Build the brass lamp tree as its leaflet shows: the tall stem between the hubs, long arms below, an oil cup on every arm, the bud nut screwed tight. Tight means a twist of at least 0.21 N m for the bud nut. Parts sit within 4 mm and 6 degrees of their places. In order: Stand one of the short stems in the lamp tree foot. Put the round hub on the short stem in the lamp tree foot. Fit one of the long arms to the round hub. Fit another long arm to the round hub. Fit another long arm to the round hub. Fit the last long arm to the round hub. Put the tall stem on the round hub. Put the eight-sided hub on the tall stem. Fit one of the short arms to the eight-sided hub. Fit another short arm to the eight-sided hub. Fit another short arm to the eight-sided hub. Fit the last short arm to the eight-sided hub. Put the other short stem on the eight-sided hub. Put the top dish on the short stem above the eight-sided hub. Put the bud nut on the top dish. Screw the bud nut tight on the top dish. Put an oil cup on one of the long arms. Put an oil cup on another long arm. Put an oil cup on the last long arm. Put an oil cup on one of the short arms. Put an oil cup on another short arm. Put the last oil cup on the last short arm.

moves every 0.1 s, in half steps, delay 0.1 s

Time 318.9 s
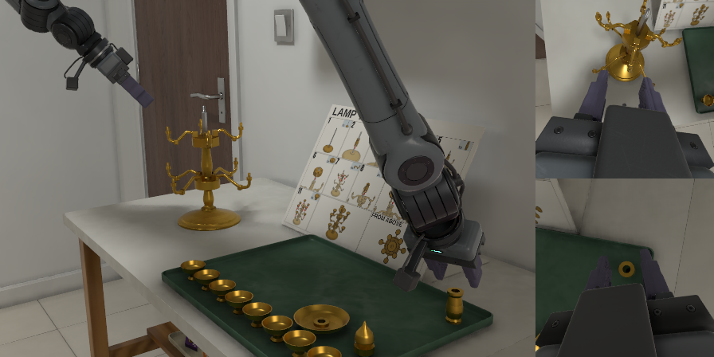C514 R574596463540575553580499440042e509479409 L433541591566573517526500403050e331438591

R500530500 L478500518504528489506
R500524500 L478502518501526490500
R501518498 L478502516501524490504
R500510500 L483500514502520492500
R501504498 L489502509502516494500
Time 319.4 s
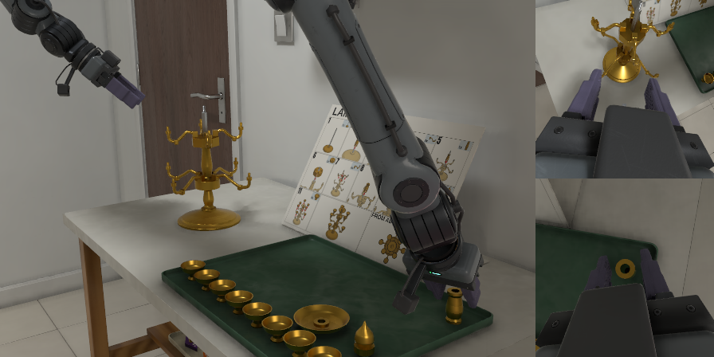C514 R573603463540575553580499440042e509483416 L427541596575566501501501400060e330433592

L494502506501510496500
hold
hold
R500500500
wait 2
R500500500500500500460
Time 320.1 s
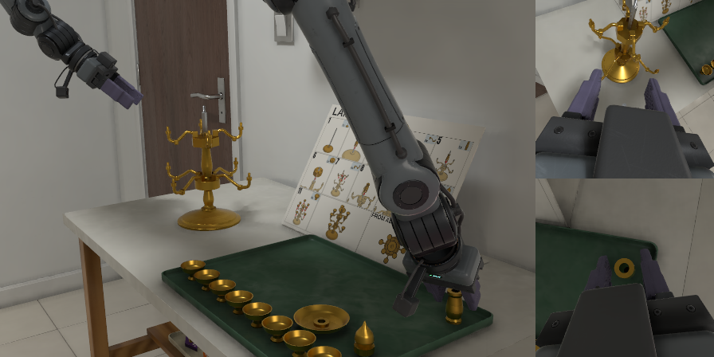C514 R573603463540575553580499440042e509483416 L426541597577564497495501400060e330433592

R500500500500500500460
R500500500500500500460
hold
R500500500500500500474
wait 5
R500498500
R500496500
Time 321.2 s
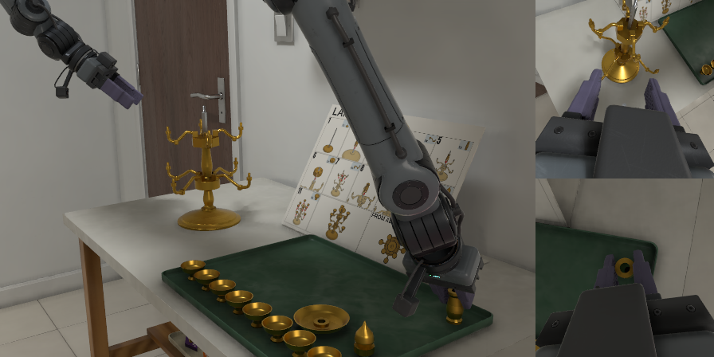C514 R573603463540575553580499440024e509483416 L426541597577564497495501400060e330433592

R502486501
R500474500
R501462498
R500454500
R498450506e504466455
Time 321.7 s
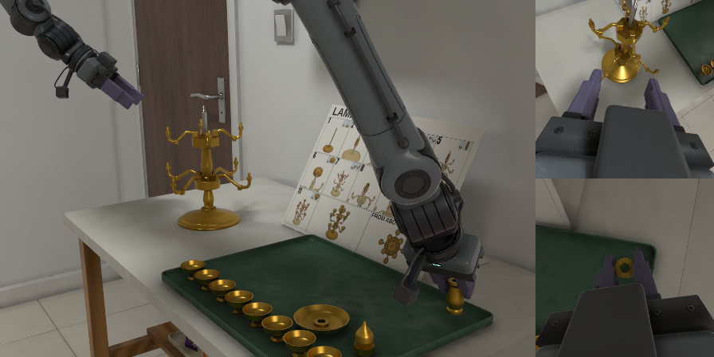C514 R573597463540575552580499440024e508478407 L426541597576564497495501400060e330433592

R490452513
R478458529
R468466542
R461470551
R458474554
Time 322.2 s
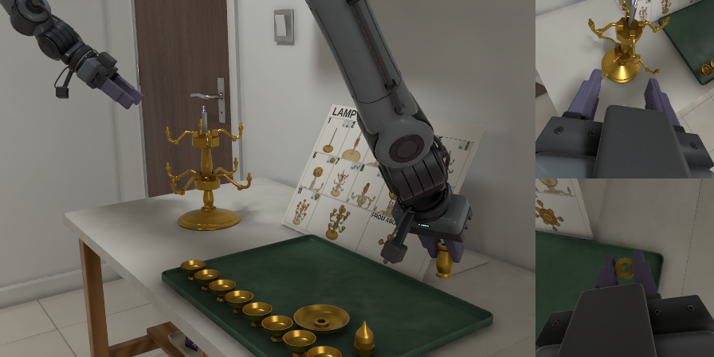C514 R569586469540575552580499440024e507473400 L426541597577564497495501400060e330433592

R457474558
R454474559
R455474557
R454472559502500501500
R456472560
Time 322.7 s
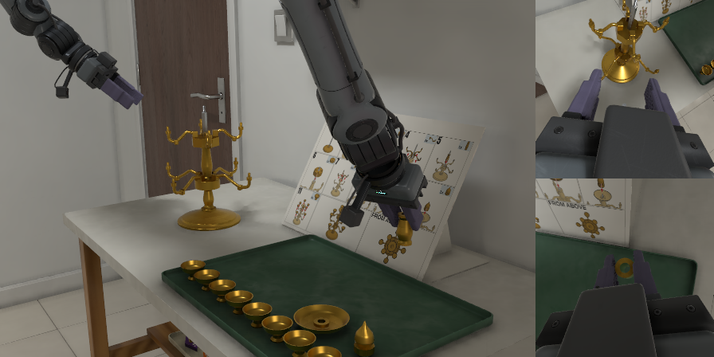C514 R557578485540575553580499440024e502474399 L426541597576564497495501400060e330433592

R455474557e488512511
R455474557
R457472558 L500500500
R454472559
R454472559
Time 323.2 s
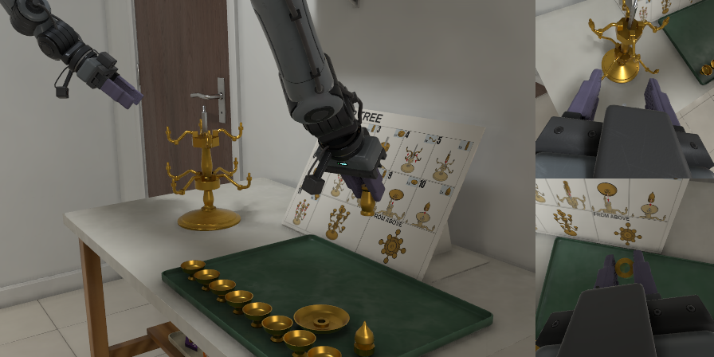C514 R544571501540575553580499440024e498478402 L426541597577564497495501400060e330433592

R457474558
R457474558
R457474558
R456474555
R457474558
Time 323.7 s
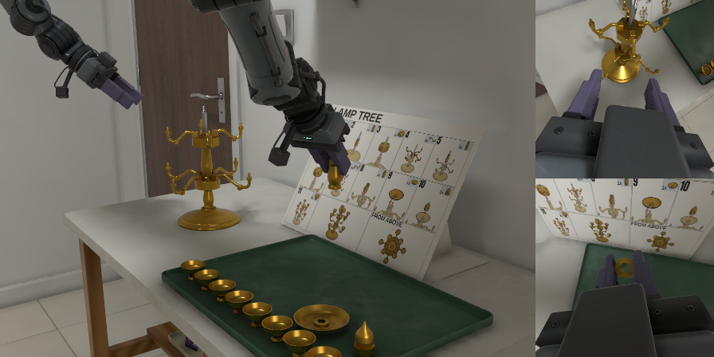C514 R532563518540575553580500440024e491484409 L426541597576564497495501400060e330433592

R455472557500498500500
R454470559500492500500
R455470557500486500500e501516532
R454470559500482500500
R454470559500480500500
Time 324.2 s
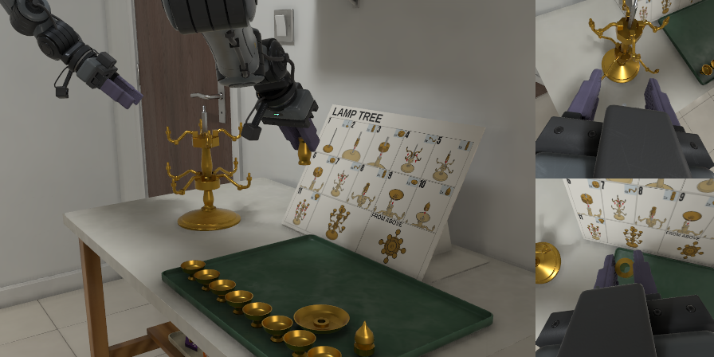C514 R519556534537575555584499445024e487489419 L426541597576564497495501400060e330433592

R452470559500478500500
R453470557500476500500
R453468557502476501500
R451468556502476501500
R449468555500476500500
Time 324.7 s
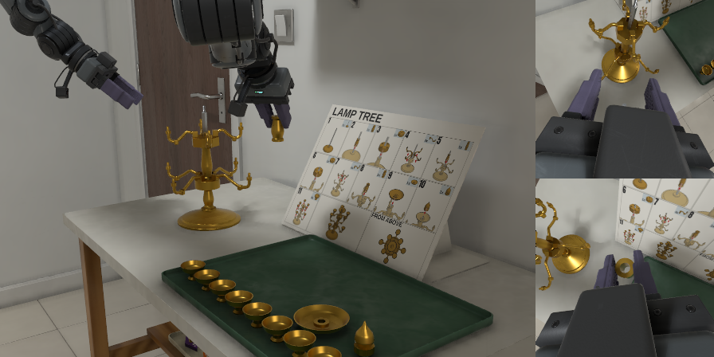C514 R505546552523575563594499466024e488493430 L426541597577564497495501400060e330433592

R449470555500476500500
R451470556500476500500
R451468556500476500500
R451468556500476500500
R453470557500478500500
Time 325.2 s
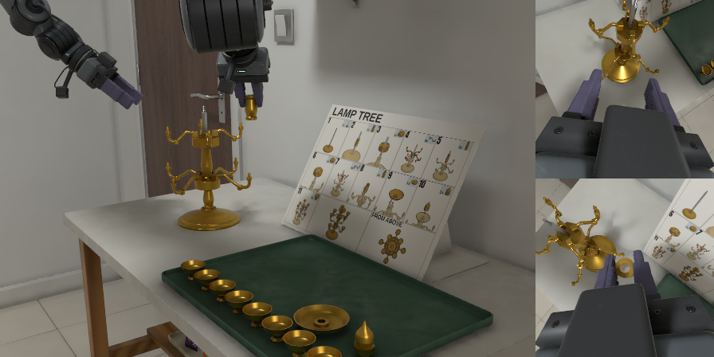C514 R491538569508575566599499489024e488496443 L426541597577564497495501400060e330433592

R454474553502480501500
R457480550502482501500
R462488543499488502500
R465494537
R469498532500498500500
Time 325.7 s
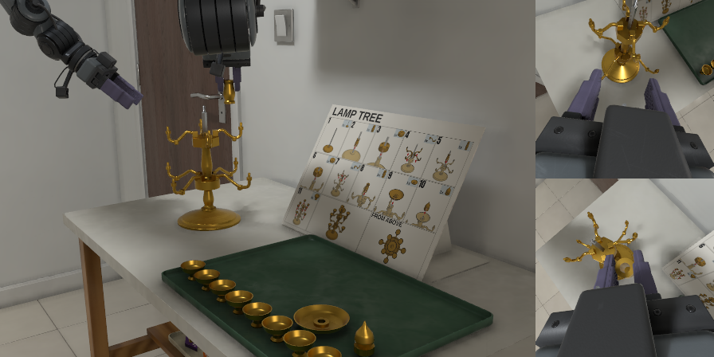C514 R479533583497575567600500504024e485496456 L426541597577564497495501400060e330433592

R472500531
R473500532
R472500531
R472500531
R473502527
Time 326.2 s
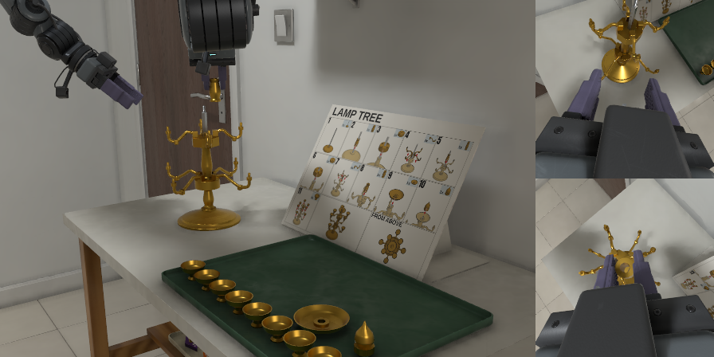C514 R471533592497575567600499505024e484495466 L426541597577564497495501400060e330433592

R478502523
R485502516
R491498510
R495498503
hold
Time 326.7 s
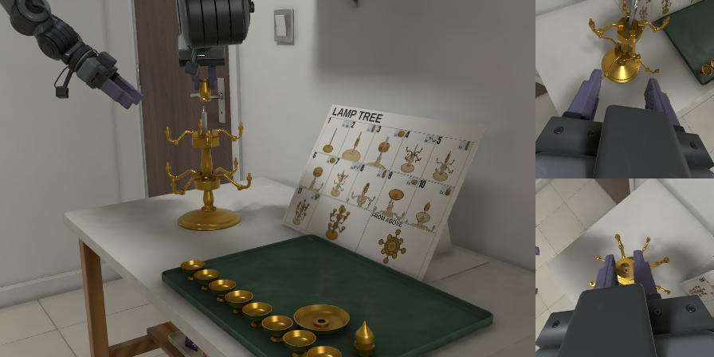C514 R467533596497575567600499505024e483495470 L426541597576564497495501400060e330433592

R500500500
hold
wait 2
R498500499
R497502501
R497506501
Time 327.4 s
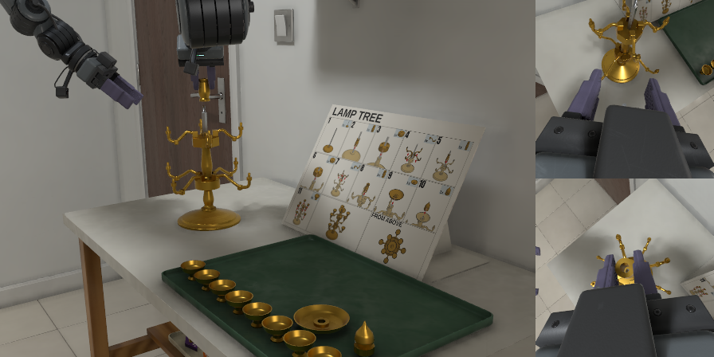C514 R466534597497575567600499505024e482495470 L426541597576564497495501400060e330433592

R497506501
R497506501
R498508499
R500510500
R501510498
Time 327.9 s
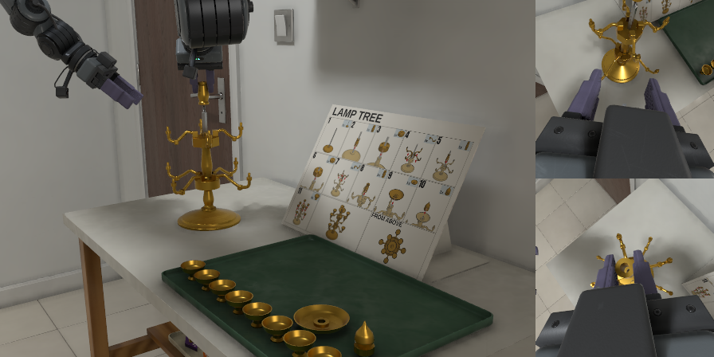C514 R466536597497575567600499505024e482495470 L426541597577564497495501400060e330433592

R500508500
R500508500
hold
hold
hold
R500502500
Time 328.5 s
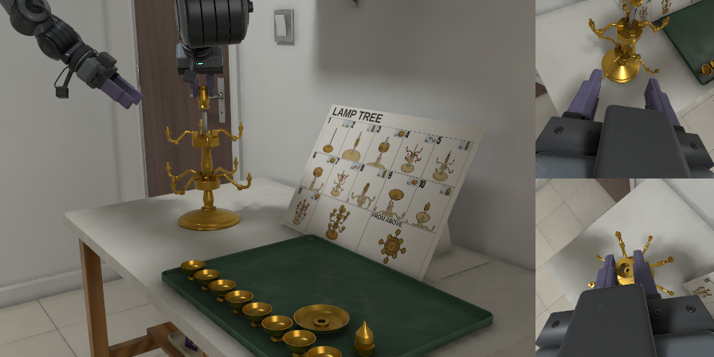C514 R466538597497575567600499505024e482495470 L426541597577564497495501400060e330433592

R500504500
R500506500
R500506500
R500506500
R500508500
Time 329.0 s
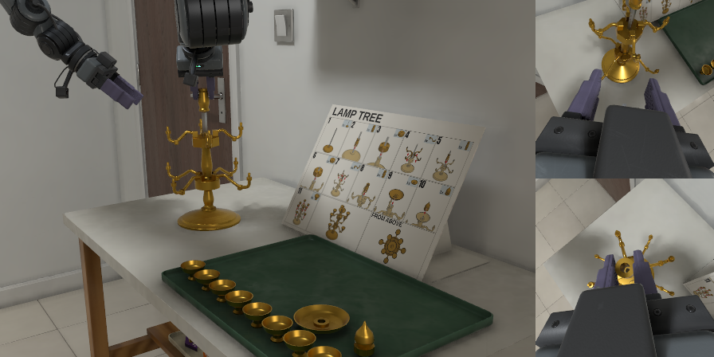C514 R466539597497575567600499505024e482495470 L426541597577564497495501400060e330433592

R500508500
R500508500
R500508500
R500510500
R500510500
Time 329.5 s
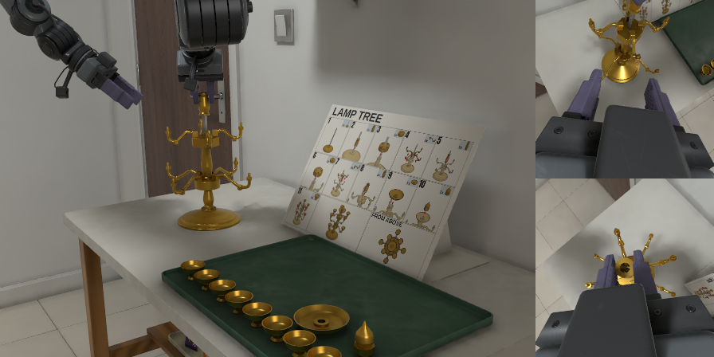C514 R466542597497575567600499505024e482495470 L426541597577564497495501400060e330433592

R500510500
R500510500
R500510500
R500510500
R500510500
